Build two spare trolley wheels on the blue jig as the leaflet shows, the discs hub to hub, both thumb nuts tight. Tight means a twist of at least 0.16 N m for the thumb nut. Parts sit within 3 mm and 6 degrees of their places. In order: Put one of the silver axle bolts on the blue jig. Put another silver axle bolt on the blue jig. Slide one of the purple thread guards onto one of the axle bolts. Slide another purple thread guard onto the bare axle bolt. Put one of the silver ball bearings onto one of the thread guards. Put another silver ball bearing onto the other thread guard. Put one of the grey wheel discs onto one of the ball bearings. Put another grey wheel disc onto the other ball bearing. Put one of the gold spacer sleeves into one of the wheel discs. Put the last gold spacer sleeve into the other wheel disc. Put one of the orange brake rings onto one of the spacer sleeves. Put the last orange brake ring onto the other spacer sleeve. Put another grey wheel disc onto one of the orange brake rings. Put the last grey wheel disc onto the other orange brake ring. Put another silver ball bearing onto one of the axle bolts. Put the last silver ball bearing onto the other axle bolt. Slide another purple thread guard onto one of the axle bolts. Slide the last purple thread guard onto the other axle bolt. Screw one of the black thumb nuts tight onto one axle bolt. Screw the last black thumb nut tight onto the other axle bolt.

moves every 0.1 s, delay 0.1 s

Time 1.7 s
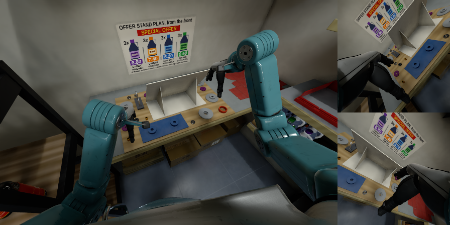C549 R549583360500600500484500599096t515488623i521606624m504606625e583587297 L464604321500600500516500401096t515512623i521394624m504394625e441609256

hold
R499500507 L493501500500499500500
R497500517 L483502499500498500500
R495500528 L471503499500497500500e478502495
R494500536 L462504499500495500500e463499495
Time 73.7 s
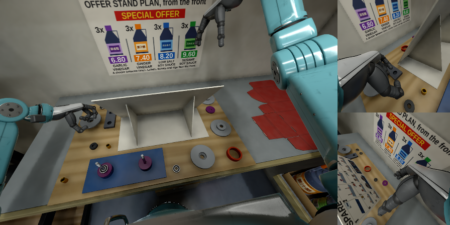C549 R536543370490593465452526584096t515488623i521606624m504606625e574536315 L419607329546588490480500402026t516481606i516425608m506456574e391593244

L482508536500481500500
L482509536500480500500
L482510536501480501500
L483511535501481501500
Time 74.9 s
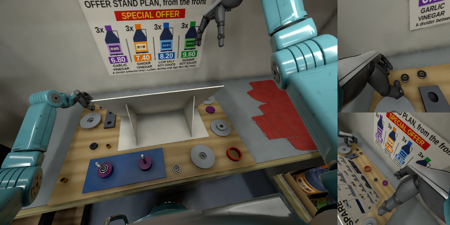C549 R536543370490593465452526584096t515488623i521606624m504606625e574536315 L399620369541588523549500413026t516481606i516425608m506456574e404590266

hold
hold
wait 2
L506504504
L513508507
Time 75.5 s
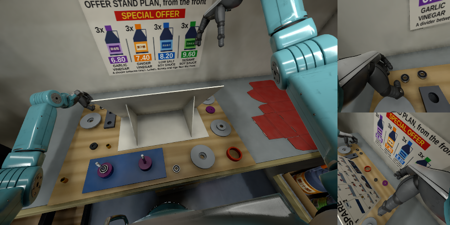C549 R536543370490593465452526584096t515488623i521606624m504606625e574536315 L400620369540588523549501413026t516481606i516425608m506456574e404590266

L516514509500499500500
L513518507
L509518505
L505516503
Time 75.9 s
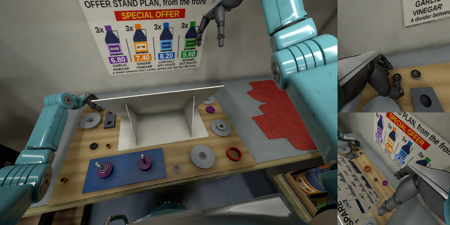C549 R536543370490593465452526584096t515488623i521606624m504606625e574536315 L405626373540588524550500413026t516481606i516425608m506456574e408591268

L503513501
L501509500
L500505500
hold
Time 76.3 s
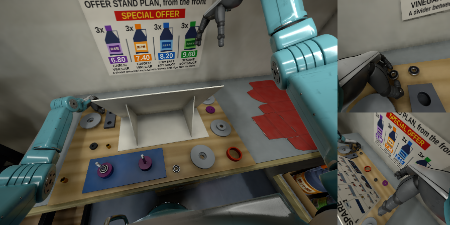C549 R536543370490593465452526584096t515488623i521606624m504606625e574536315 L407631373540588524550501413026t516481606i516425608m506456574e410591268

hold
Lt500498500i500503500
Lt500495500i500505500
hold
Li500505500
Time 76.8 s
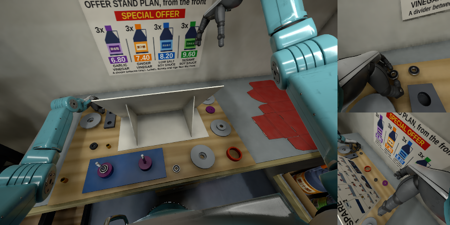C549 R536543370490593465452526584096t515488623i521606624m504606625e574536315 L407631373540588524550500413022t517479606i517429608m506456574e410591269

Lt500498500i501505500
Li501505500
Lt500497500i500505500
Lt500496500i500505500
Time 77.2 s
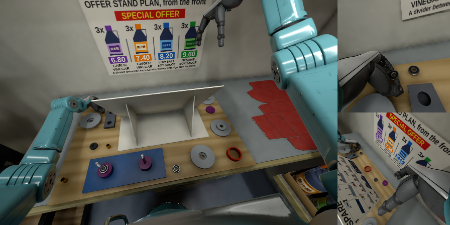C549 R536543370490593465452526584096t515488623i521606624m504606625e574536315 L407631373540588524550500413017t517477606i518434608m506456574e410591269

Lt500499500i500501500
L500500500t500498499i501502498m500500499
L500498500t500496498i501504497m500500497
L500495500
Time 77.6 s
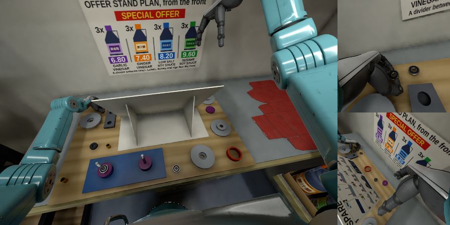C549 R536543370490593465452526584096t515488623i521606624m504606625e574536315 L407631373540588524550500413016t517476606i518435608m506456573e410591268

L500492501t499499499i500503499m500500497
L500490501m500500497
L500488500t499500500m500500497
L499488500m500500497
